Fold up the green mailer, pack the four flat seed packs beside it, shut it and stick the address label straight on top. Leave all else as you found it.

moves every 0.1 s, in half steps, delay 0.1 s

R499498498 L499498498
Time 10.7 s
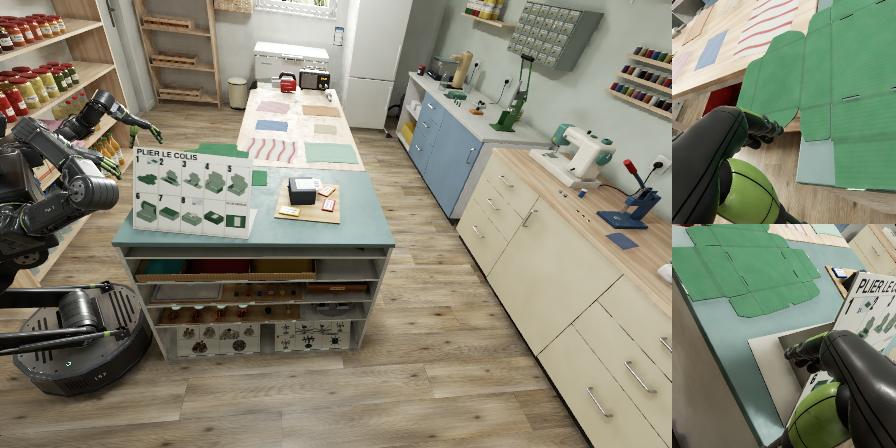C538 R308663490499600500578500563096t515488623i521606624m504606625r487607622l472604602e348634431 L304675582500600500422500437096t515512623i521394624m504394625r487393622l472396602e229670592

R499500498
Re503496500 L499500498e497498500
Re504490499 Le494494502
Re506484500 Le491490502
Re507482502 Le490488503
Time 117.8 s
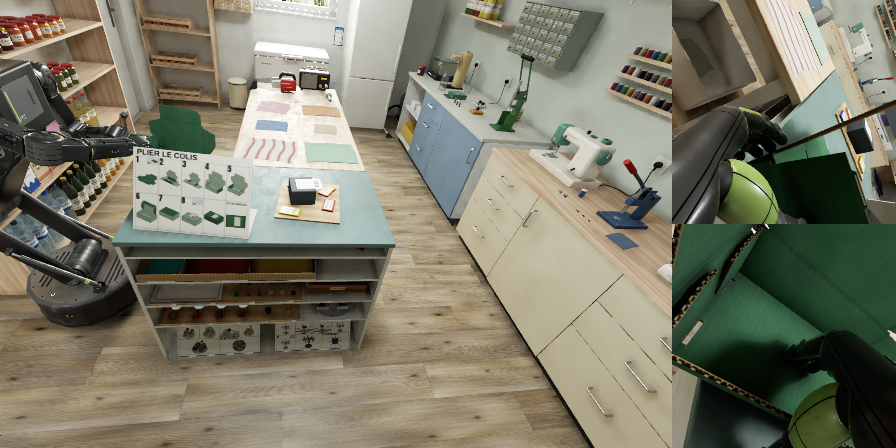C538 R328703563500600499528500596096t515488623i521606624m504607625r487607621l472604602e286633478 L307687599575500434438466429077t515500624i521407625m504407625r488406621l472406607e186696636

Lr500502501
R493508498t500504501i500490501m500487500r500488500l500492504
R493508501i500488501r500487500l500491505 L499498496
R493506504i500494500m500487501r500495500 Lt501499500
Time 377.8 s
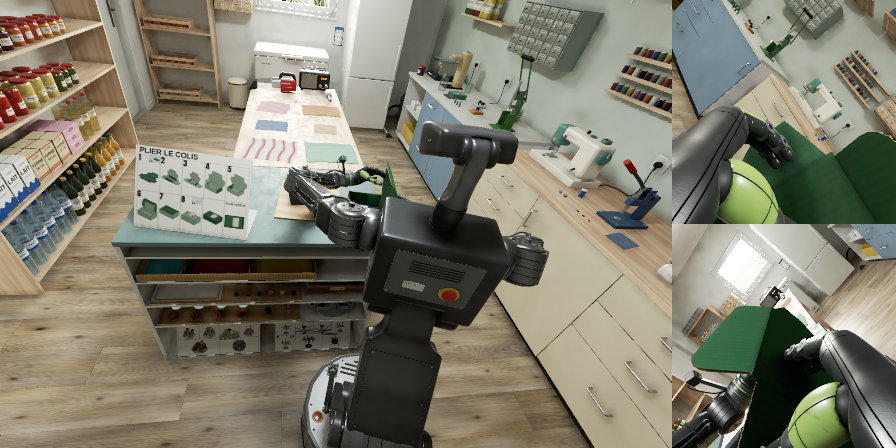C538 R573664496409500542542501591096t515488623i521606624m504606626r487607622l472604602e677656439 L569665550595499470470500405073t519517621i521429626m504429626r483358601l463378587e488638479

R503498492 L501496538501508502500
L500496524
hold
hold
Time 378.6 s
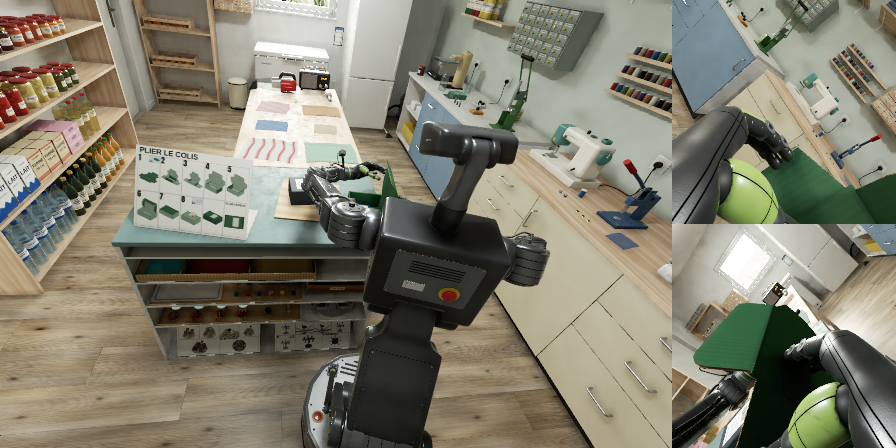C538 R573664496409500541541501591096t515488623i521606624m504606626r487607622l472604602e678656438 L569665556594500466466501406073t519517621i521429626m504429626r483358601l463378587e498640482

L502496496
hold
hold
R500498497
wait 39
R502498499500498500500 L498496504
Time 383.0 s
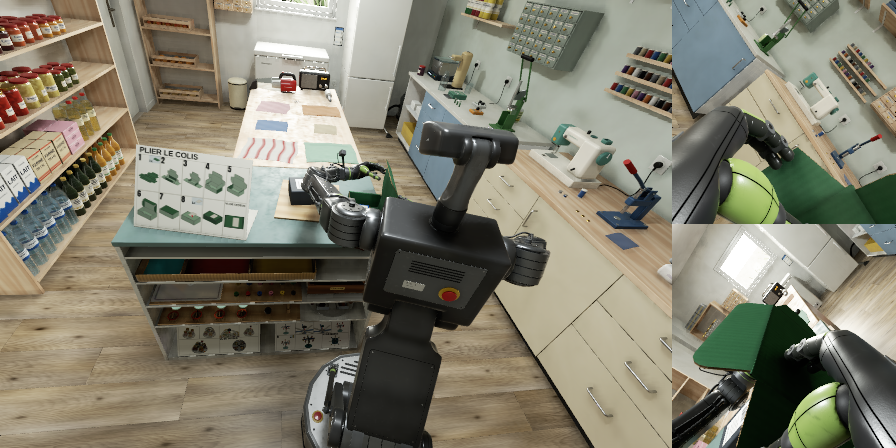C538 R573664496409500541541501591096t515488623i521606624m504606626r487607622l472604602e678656438 L569665556594500467467501406073t519517621i521429626m504429626r483358601l463378587e498639482

R501498502 L496496511500498500500
R503498503503498500500 L496498514500496500500
R501496504 L497498515500496500500
R501496504500496500500 L506498510
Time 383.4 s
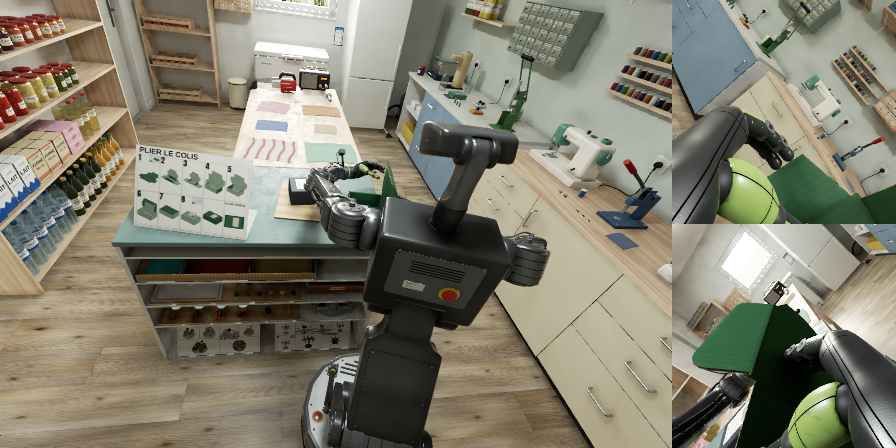C538 R573664496408500540540500592096t515488623i521606624m504606626r487607622l472604602e678656438 L568665559595500468468500405073t519517621i521429626m504429626r483358601l463378587e501640483

R501498504 L515496505
R502498506500498500500 L523496499
R501498504500496500500 L527496495
R501496504e502488506 L523496490500498500500
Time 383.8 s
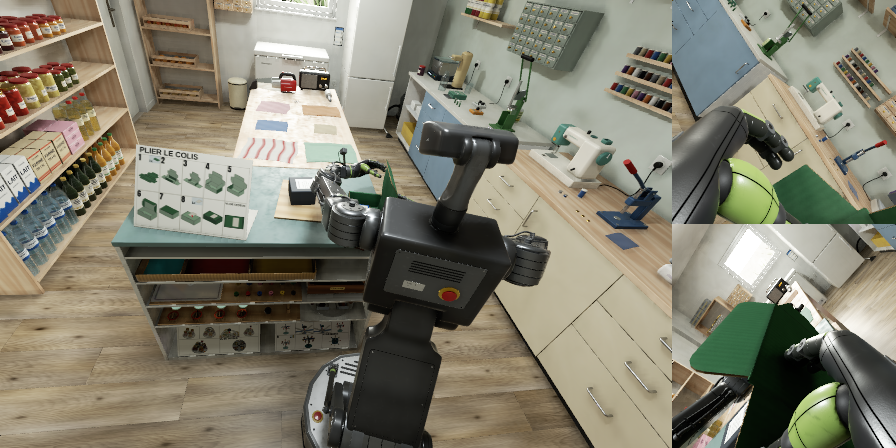C538 R573664498407500537537500593096t515488623i521606624m504606626r487607622l472604602e679654438 L572665561595500468468500405073t519517621i521429626m504429626r483358601l463378587e507642484

R501496504500498500500 L518496484
R500498506500496500500 L510496478
R500500506 L508496475
R500500503500498500500 L503496479
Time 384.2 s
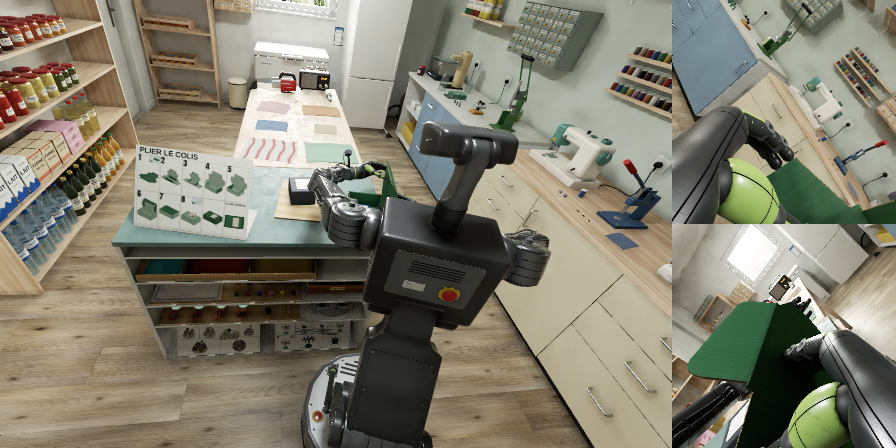C538 R573664499406500535535500594096t515488623i521606624m504606626r487607622l472604602e679653439 L575665558595500469469500405073t519517621i521429626m504429626r483358601l463378587e501640483

R498498501 L500496484
L499498490
L500498494
hold
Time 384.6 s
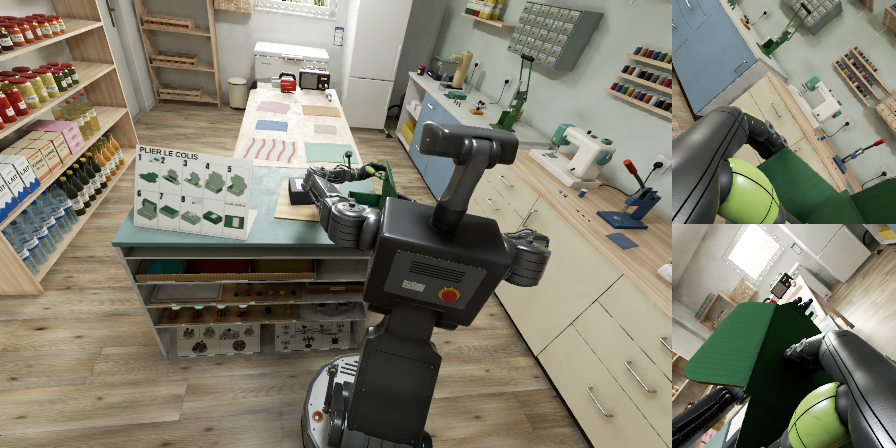C538 R573664500406500534534501594096t515488623i521606624m504606626r487607622l472604602e679653439 L576664556595500469469500405073t519517621i521429626m504429626r483358601l463378587e498639482

Rm500500499
hold
hold
hold
Rm500500501
hold
hold
hold
hold
hold
hold
hold
hold
Rm500500499
hold
hold
hold
Rm500500501
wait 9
Rm500499499
hold
hold
Rm500501500
R502498499500498500500m500501501 L500498494500496500500
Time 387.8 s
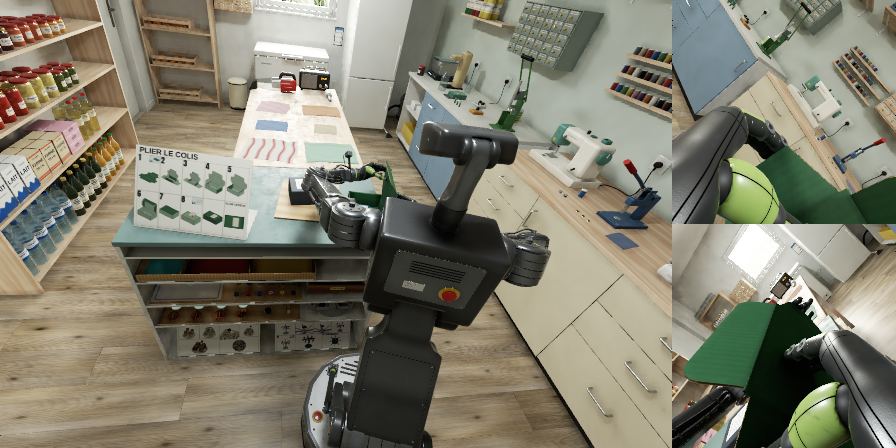C538 R573664500406500534534500594096t515488623i521606624m504606625r487607622l472604602e679653439 L576665556595500469469500405073t519517621i521429626m504429626r483358601l463378587e498639482

R500498500 L501498492500490500500
R498498501500498500500 L497496490500484500500
L494496490500482500500
L489496491500480500500
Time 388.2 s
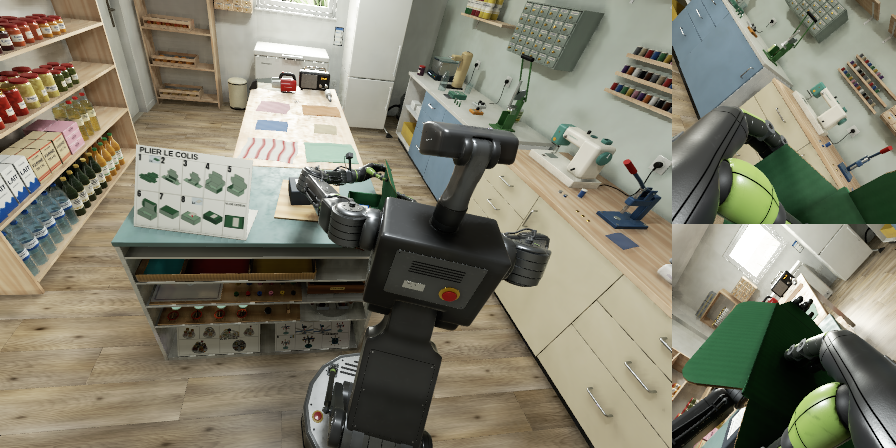C538 R573664501406500533533501594096t515487623i521606624m504607625r487607622l472604602e679653439 L575665555598500478478500402073t519517621i521428626m504429626r483358601l463378587e490639479

L488496492500478500500t499502499i499501499
R502498499 L487496490500476500500i499502499
L488496489502476499500t498503498i499503498
R500498500502502499500 L487496488502476499500t498503498
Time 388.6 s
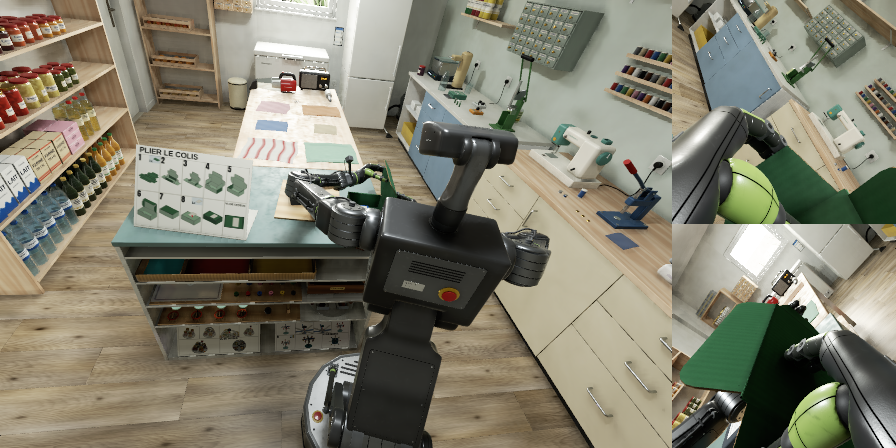C538 R573664501406500533533501594096t515487623i521606624m504607626r487607622l472604602e679653439 L572664555600500495495500400075t518519620i520429625m504429626r483358601l463378587e481644474

Rt500502501 L490496485500474500500i501502500
R500498500500502500500 L490496485500476500500t498502498i502501501
Rt499503501 L493496485500480500500
R502498499501502502500 L495496485500482500500
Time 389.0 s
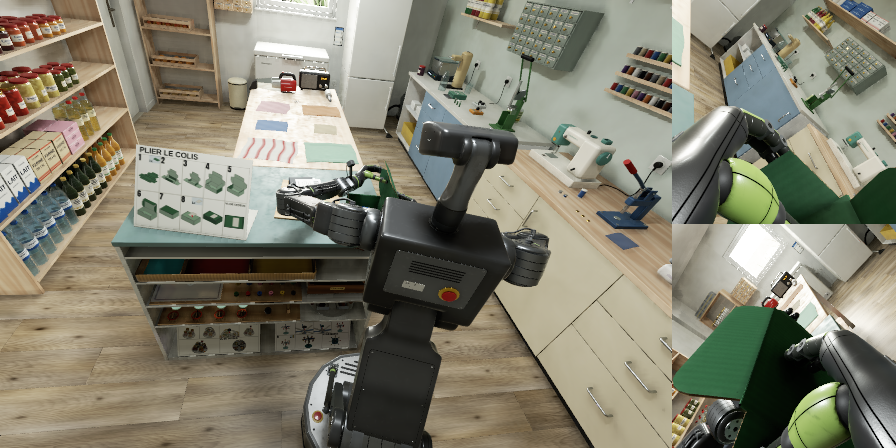C538 R573664501406500534534500594096t516486622i521606624m504607626r487607622l472604602e679653440 L570664553599500512512500401079t516523618i522429625m504429626r483358601l463378587e478658464

R500498500 L494498484502482499500
R497498500500504500500t499504501 L493498485502480499500
R496498501500506500500 L493498482500478500500
R495496504500508500500 L492498481500480500500
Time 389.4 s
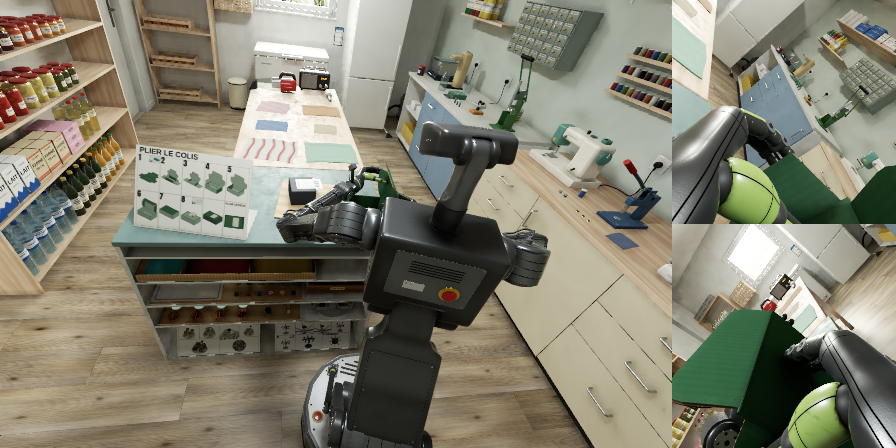C538 R572664501407500536536500593096t515487623i521606624m504607626r487607622l472604602e677654440 L568664550597500525525500403079t515522617i522428625m504429626r483358601l463378587e486679452

R495496507500510500500 L490500482502484499500
R495496510500510500500t500505502 L493498482i499501500m500501499
R496496514500510500500t500506502 L496496480t499502498i497503499m500502498
R497496515500510500500 L497496479i497506499m500504498
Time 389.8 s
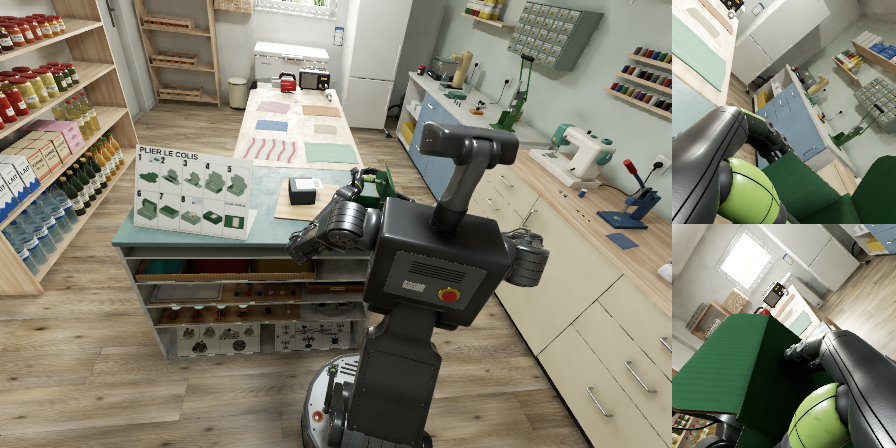C538 R571664503409500542542501591096t514485622i521606624m504607626r487607622l472604602e674655442 L565664547594501534534500406080t515522619i522426626m504428626r483358601l463378587e490686445

R497496515500508500500t500506502 L500498479i498509498
R498496513502506499500t501506502 L500498479i500510499
R499496511 L502498480i501507499m500502500
R500496513501502502500 L501498483i503504500m500500501
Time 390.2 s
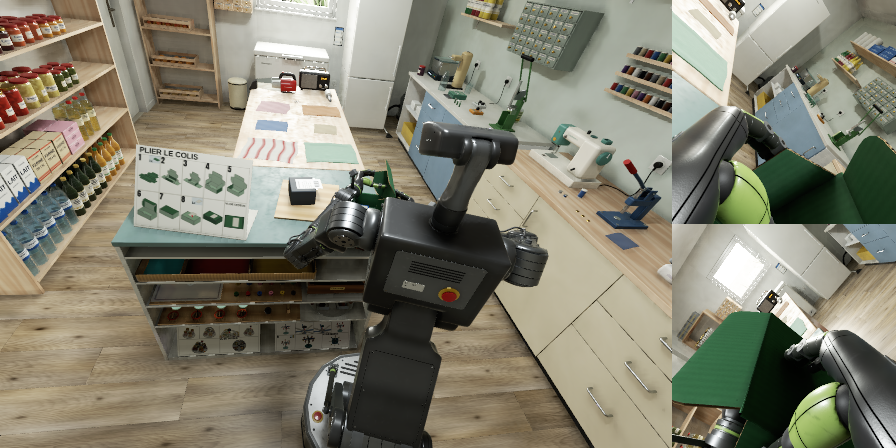C538 R571664506411500546546500589096t514489623i521606624m504607626r487607622l472604602e672655444 L564664543594500534534500406078t514524615i519432625m504431624r483358601l463378587e490687442

Rt501503501 L502496487i504500500m500498501
R501498502 Li504496501
Li502493500
Rt501502501 Lt500500501i498493500
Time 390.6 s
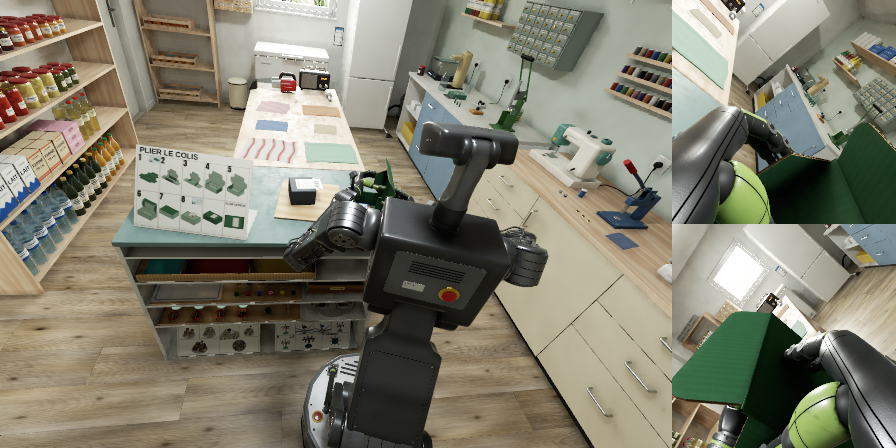C538 R571664508412499547547500588096t515490624i521606624m504607626r487607622l472604602e672655444 L564664542594500534534500406080t514524615i524429626m504429625r483358601l463378587e490688441

Li496496500
Rt501501500 Li497501499m500503499
Li499504500m500504499
Rt501501500 Li500504500m500506499
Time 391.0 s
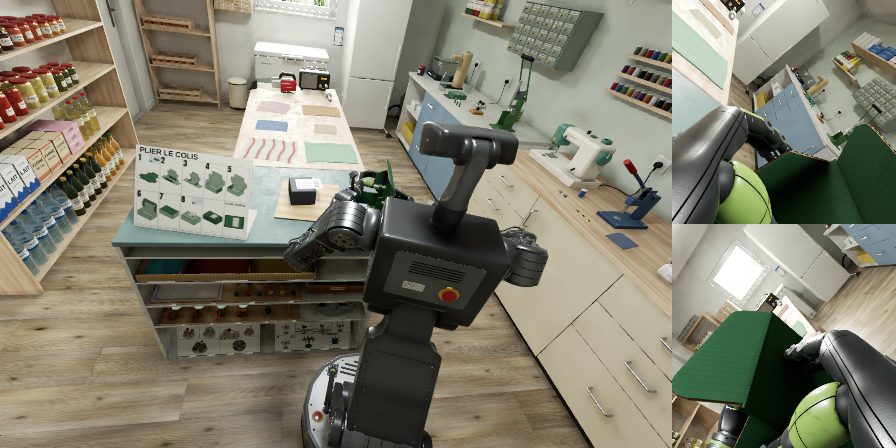C538 R571664508412500547547500588096t515489623i521606624m504607626r487607622l472604602e672655444 L564663542594500534534500406083t514524616i521425625m504427626r483358601l463378587e490688441

L500498497m500507498
Lm500507498
Rt501502501 Lm501505498
Lm501502499
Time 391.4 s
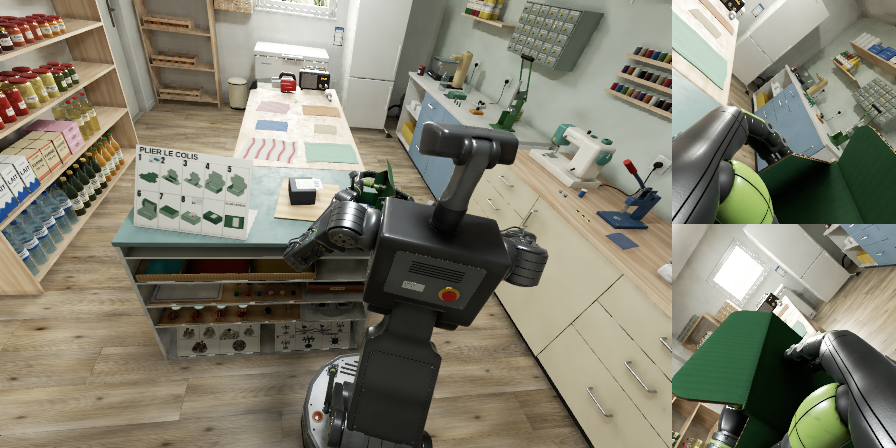C538 R571664508412500547547500588096t515488623i521606624m504607626r487607622l472604602e672655444 L564664542594500534534500406079t514524616i521428625m504431625r483358601l463378587e490688441

Lm501499500
Lm500497500
Rt501504501 Lm499495501
hold
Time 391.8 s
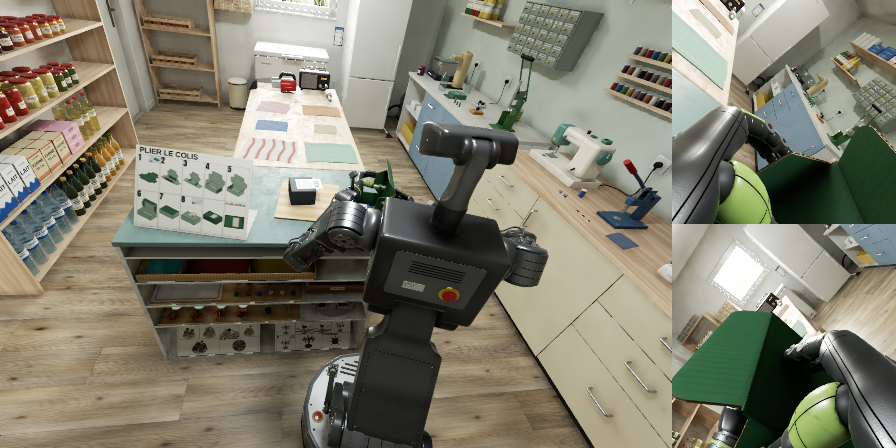C538 R571664508412500547547500588096t515487623i521606624m504607626r487607622l472604602e672655444 L564664542594500534534500406081t514525616i521428625m505428625r483358601l463378587e490688441

Li500502500m498499501
Li501503500m500502500
Li501505499
Rt500504501 Li500506498m501502499
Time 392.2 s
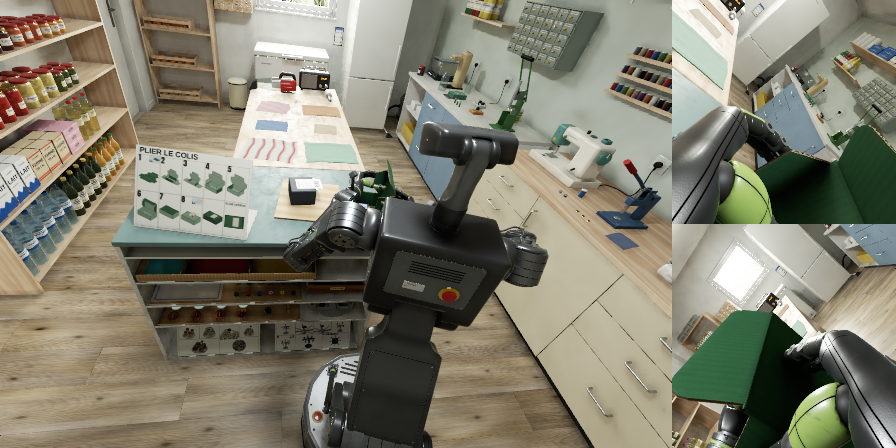C538 R571664508412500547547500588096t515488623i521606624m504607626r487607622l472604602e672655444 L564664542594500534534500406082t514524616i521428626m503427626r483358601l463378587e490688441

Li500506498m500502499
Li499505499m500501500
Rt501504500 Li499503499
Rt501503500 Li498500500
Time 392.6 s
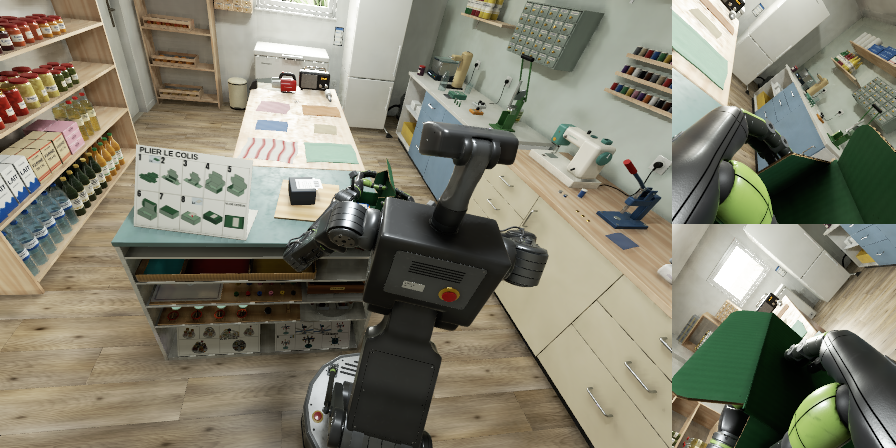C538 R571664508412500547547500588096t515489623i521606624m504607626r487607622l472604602e672655444 L564664542594500534534500406079t514524616i521431625m504429625r483358601l463378587e490688441

Li499498501
hold
Li501498502
Li502499501
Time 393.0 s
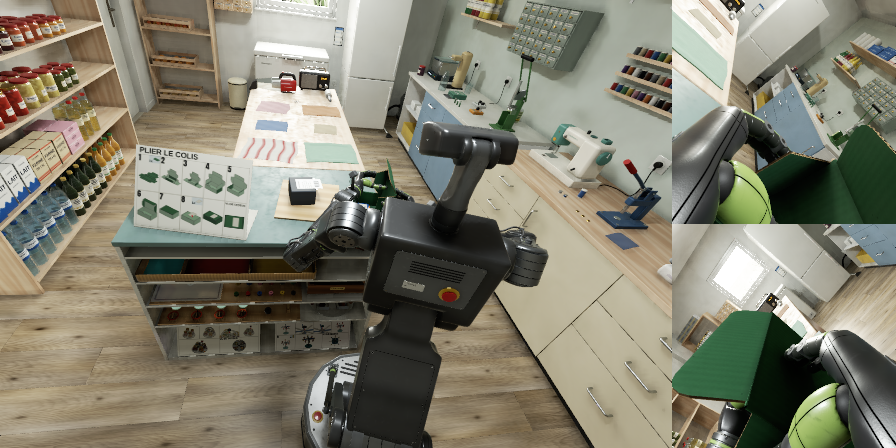C538 R571664508412500547547500588096t515490623i521606624m504607626r487607622l472604602e672655444 L564663542594500534534500406081t514525616i520428626m504428626r483358601l463378587e490688441

Li502501500m501502499
Li501502499m501504498
Li499502499m501505498
Li498501498m500505498
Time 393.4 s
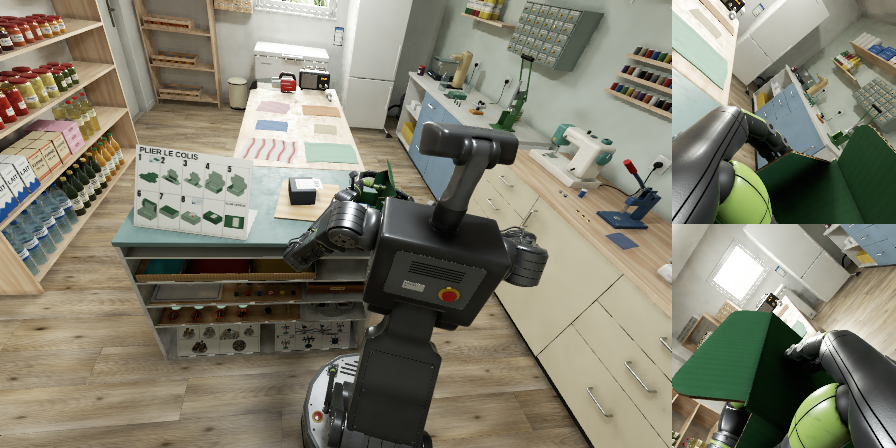C538 R571664508412500547547500588096t516490623i521606624m504607626r487607622l472604602e672655444 L564664542594500534534500406081t514524616i522428626m505428625r483358601l463378587e490688441

Lm499504499
Rt500502501
Li501500501m498502501
Lm499501501
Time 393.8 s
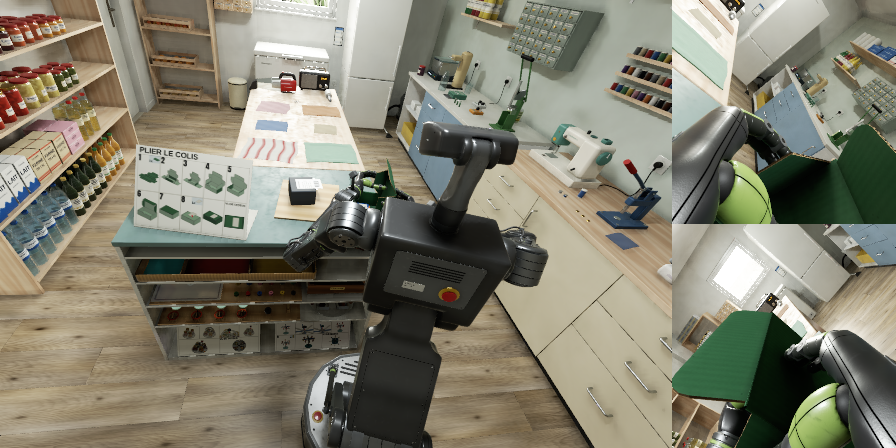C538 R571664508412500547547500588096t515489623i521606624m504607626r487607622l472604602e672655444 L564664542594500534534500406080t514524616i520429624m504430625r483358601l463378587e490688441

Lm499500501
Lm501499500
Lm502499500
Lm503499499
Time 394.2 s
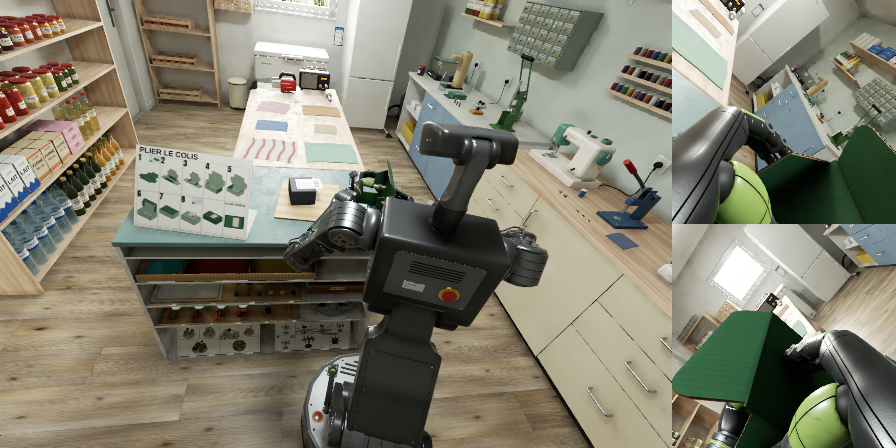C538 R571663508412500547547500588096t515489623i521606624m504607626r487607622l472604602e672655444 L564663542594500534534500406081t514524616i521428626m503428626r483358601l463378587e490688441

Lm503500498
Li499502499m502502497
Lm500503498
Li499503499m497504499
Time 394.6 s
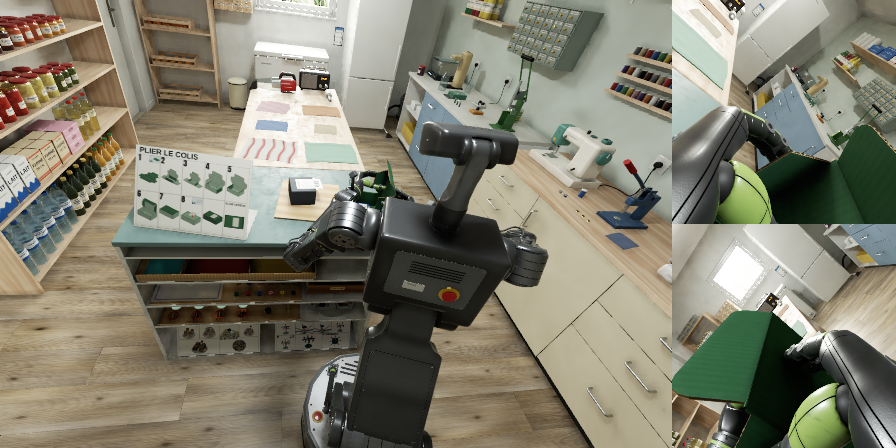C538 R571664508412500547547500588096t515489623i521606624m504607626r487607622l472604602e672655444 L564664542594500534534500406081t514524616i521428625m506428624r483358601l463378587e490688441

Lm496504502
Lm497505502
Li501501501m497504502
Li502500501m499501501
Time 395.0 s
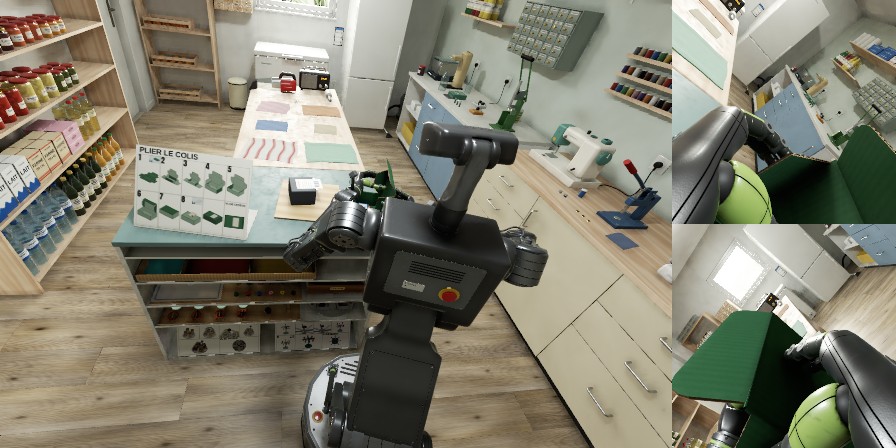C538 R571663508412500547547500588096t515489623i521606624m504607626r487607622l472604602e672655444 L564663542594500534534500406079t514524616i520430625m502431626r483358601l463378587e490688441

Li501499501m501499500
Li500499500m504497498
Lm504494498
Li499499499m504494498
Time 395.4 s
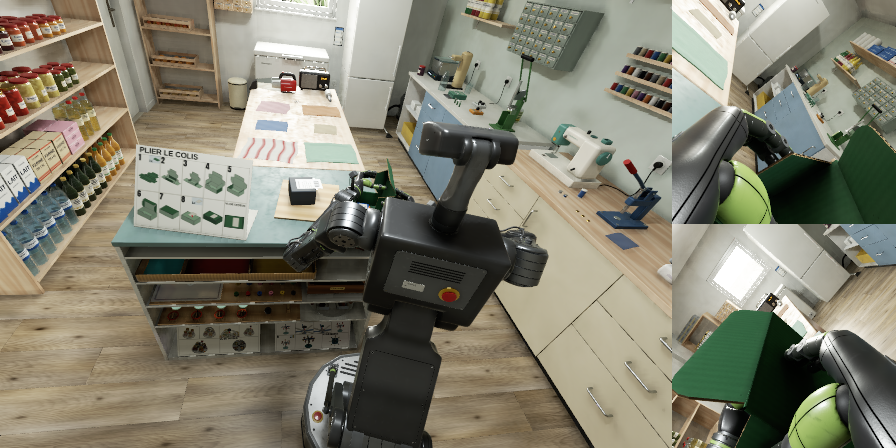C538 R571664508412500547547500588096t515489623i521606624m504607626r487607622l472604602e672655444 L564664542594500534534500406081t514524616i521429626m504428626r483358601l463378587e490688441

Li499500499m502498499
Li499502498m499503500
Li499504499m498504501
Li500506500m498503501
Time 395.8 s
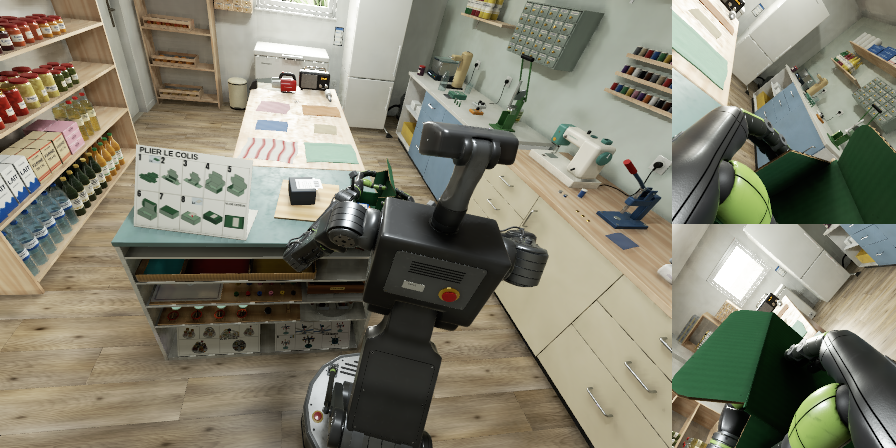C538 R571664508412500547547500588096t515489623i521606624m504607626r487607622l472604602e672655444 L564664542594500534534500406082t514524616i520427625m506426625r483358601l463378587e490688441

Li500507500m499503500
Li501506501m499502500
Li501505501
Li502502501
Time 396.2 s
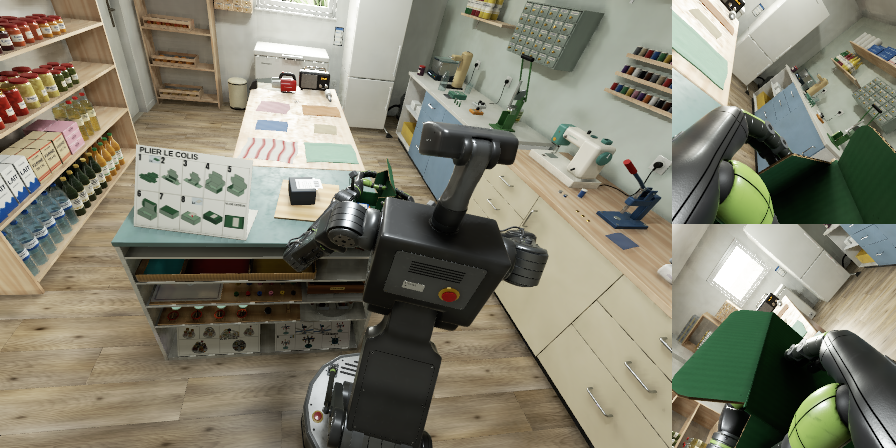C538 R571664508412500547547500588096t515489623i521606624m504607626r487607622l472604602e672655444 L564664542594500534534500406079t514524616i521431626m504429625r483358601l463378587e490688441

Li501499500
Li500494499
R499498498 Li498494499m500499500
Li497494499
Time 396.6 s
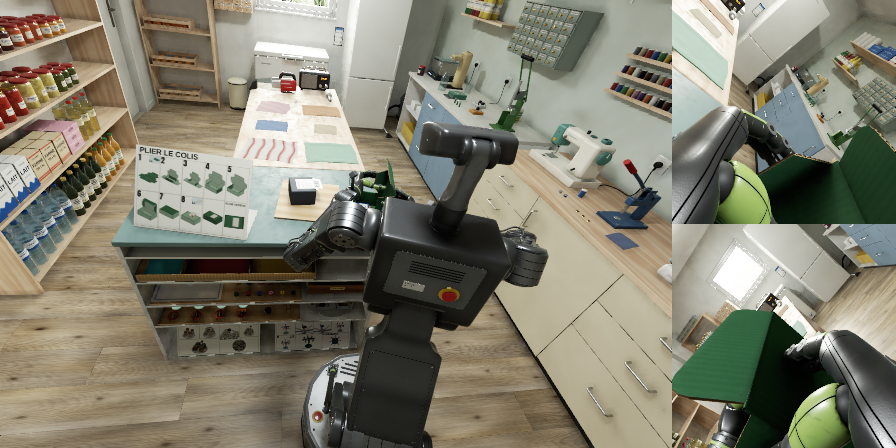C538 R571664508412500547547500588096t515489623i521606624m504607626r487607622l472604602e672655444 L564664542594500534534500406081t514524616i522428626m504428626r483358601l463378587e490688441

Ri501500500 Li499500499m501501499
Rm500499499 Li500503500m501503499
Li501504500m501505499
Rm500499500 Lm501506499
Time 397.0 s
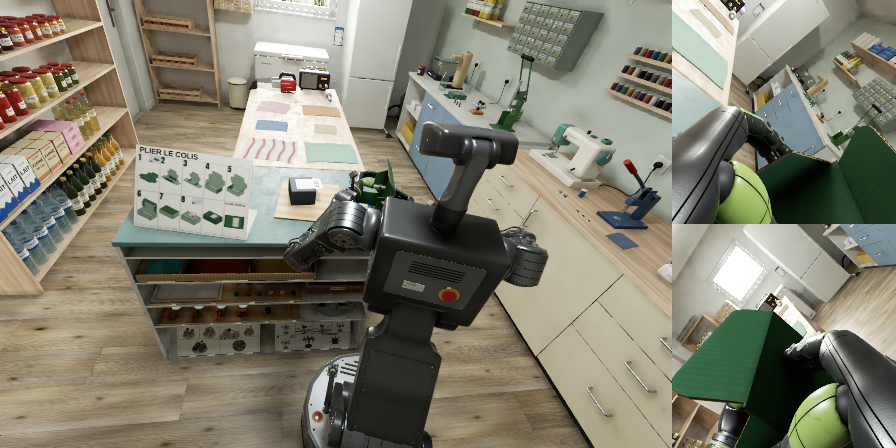C538 R571664508412500547547500588096t515489623i521606624m504606625r487607622l472604602e672655444 L564664542594500534534500406082t514524616i520427625m504427625r483358601l463378587e490688441

Lm500506499
hold
Lm499503499
Ri499500500 Lm499500500
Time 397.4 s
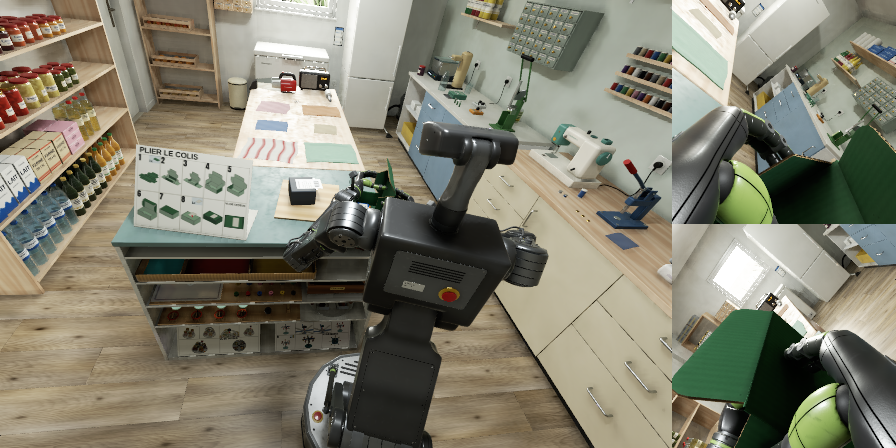C538 R571664508412500547547500588096t515489623i522606624m504606625r487607622l472604602e672655444 L564664542594500534534500406080t514525616i521428625m504431625r483358601l463378587e490688441

Lm498498500
Lm499496500
Rm500500501 Lm500496500
Lm502498500
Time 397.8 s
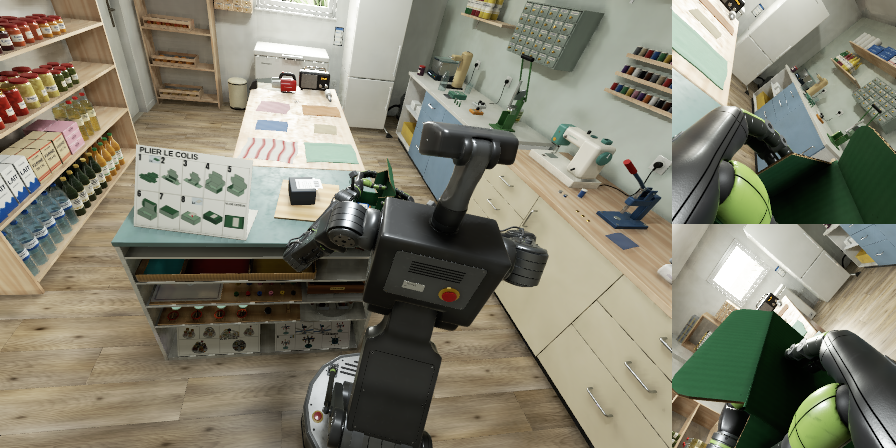C538 R571664508412500547547500588096t515489623i521606624m504606625r487607622l472604602e672655444 L564663542594500534534500406082t514525616i521428625m503427625r483358601l463378587e490688441

Li500502500m502501500
Li500504500m501502500
Rm500500499 Li500505500m500502500
Li500505500m499502500
